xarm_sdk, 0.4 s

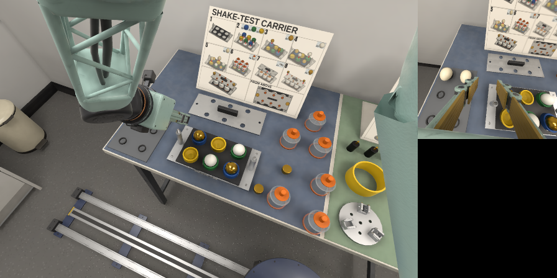R 677 -392 102, -1 -55 -84, -100 0 1, 58. Base. Camera 404 -31 680, 20 -47 -86, -92 -39 0
arm.set_servo_cartesian([677.2, -391.8, 102.1, 179.6, -33.3, -90.0])
arm.set_gripper_position(280)
base.move(0.0, 0.0, 0.0)

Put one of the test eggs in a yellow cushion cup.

arm.set_servo_cartesian([751.5, -375.4, 90.3, 180.2, -39.8, -89.8])
base.move(-0.1, 0.0, 0.0)
